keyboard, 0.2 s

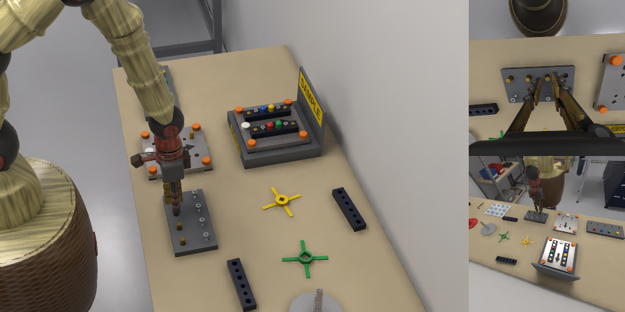R -152 1230 1104, 1 100 1, -23 -1 97, 24. Base. Camera 1298, 0 69 72, 100 0 0

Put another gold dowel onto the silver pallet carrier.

> a1 f11
